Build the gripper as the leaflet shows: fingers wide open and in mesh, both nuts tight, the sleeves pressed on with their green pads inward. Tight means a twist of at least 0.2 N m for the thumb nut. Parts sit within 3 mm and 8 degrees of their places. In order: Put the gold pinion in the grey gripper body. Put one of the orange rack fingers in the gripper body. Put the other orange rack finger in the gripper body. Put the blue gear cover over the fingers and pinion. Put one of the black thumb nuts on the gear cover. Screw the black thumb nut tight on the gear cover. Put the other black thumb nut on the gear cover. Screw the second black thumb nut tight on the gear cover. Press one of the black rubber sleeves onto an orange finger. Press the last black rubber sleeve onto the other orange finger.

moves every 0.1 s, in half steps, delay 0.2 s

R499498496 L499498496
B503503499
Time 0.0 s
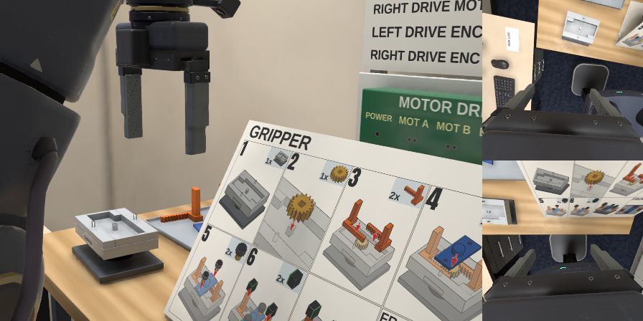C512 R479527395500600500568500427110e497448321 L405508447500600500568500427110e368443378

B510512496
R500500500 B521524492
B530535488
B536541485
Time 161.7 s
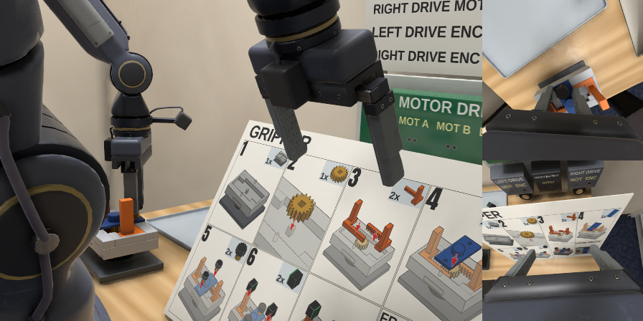C512 R526527373533591526562500421110e463445299 L455570470500600499506499400039e410449456

L500500500500470500500
L498500501
hold
L497498499
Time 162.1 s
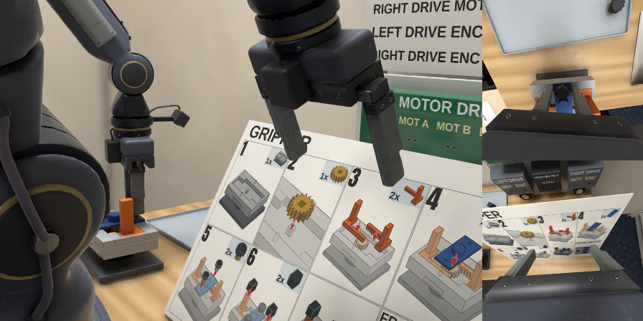C512 R526527373533591526562500421110e463445299 L455570469500600499541499409039e412449454

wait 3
L499498498500500500493
hold
hold
L497500499500500500493
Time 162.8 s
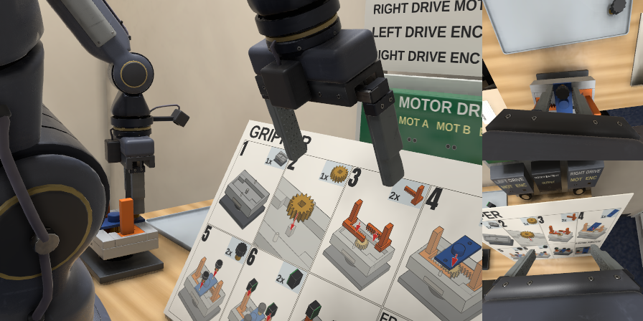C512 R526527373533591526562500421110e463445299 L455570470500600499541499409039e412449454

hold
L497500499500500500493
hold
hold
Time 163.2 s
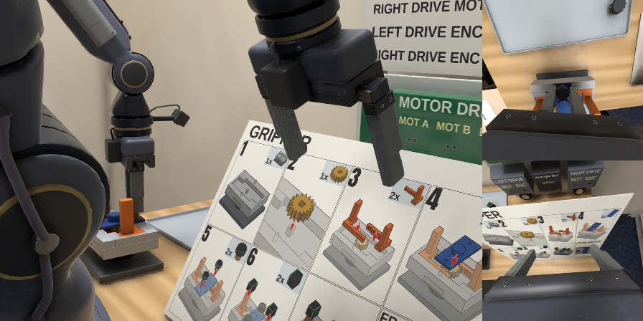C512 R526527373533591526562500421110e463445299 L455570470500600499541499409025e412449454

hold
hold
hold
hold
hold
L499498498
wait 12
L499498498500516500500
L499498498499546498500
L499498498499572498500
L497498499499582498500
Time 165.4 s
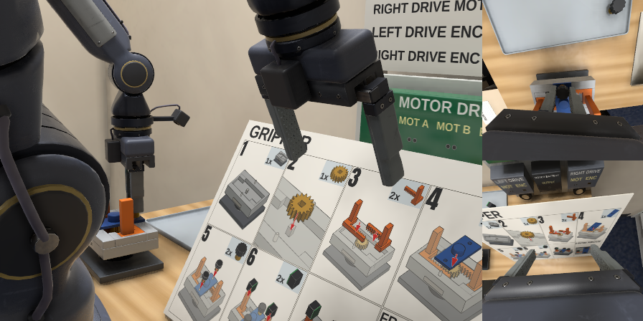C512 R526527373533591526562500421110e463445299 L455570470500600499537499407025e411449454

L497498499499586498500
L497498499500584500500
L497498499500584500500
L497498499500584500500
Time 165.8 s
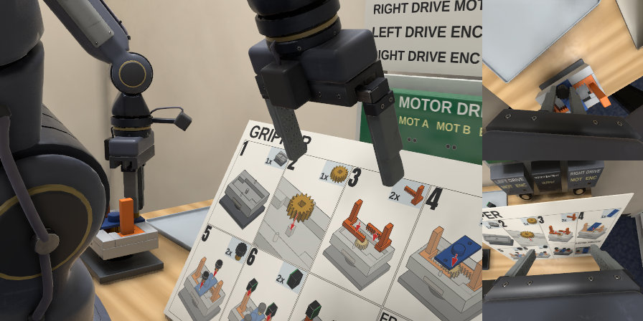C512 R526527373533591526562500421110e463445299 L455570470500600499484499401025e409450457

L497498499499584498500
L497498499499586498500
L497498499500586500500
L497498499502584499500
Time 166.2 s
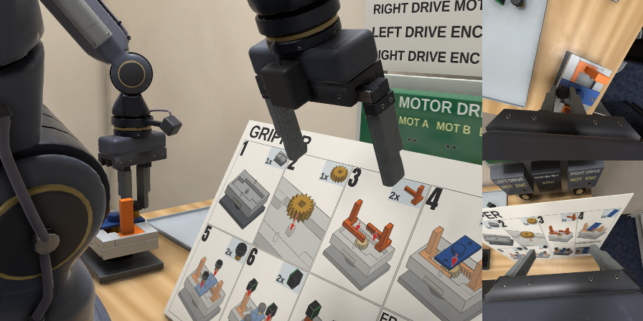C512 R526527373533591526562500421110e463445299 L455570470500600499431499427025e407451460

L497498499502582499500
L497498499500584500500
L497498499499584498500
L497498499499584498500
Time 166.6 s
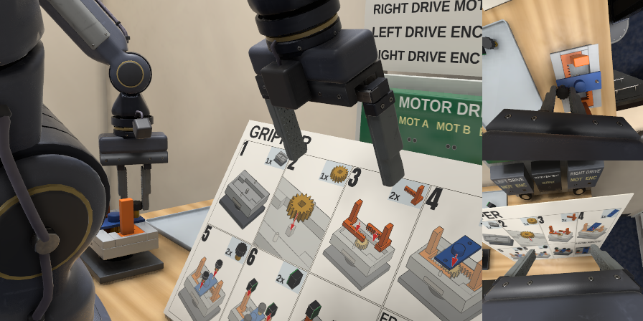C512 R526527373533591526562500421110e463445299 L455570470500600499402499479025e405453462

L497498499500584500500
L499498498500586500500
L499498498499584498500
L499498498499586498500
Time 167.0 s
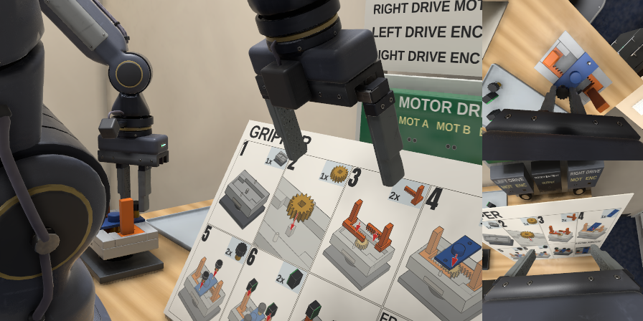C512 R526527373533591526562500421110e463445299 L455570470499600499407500538025e402454465

L499498498499586498500
L499498498500570500500
L499498498500538500500
hold
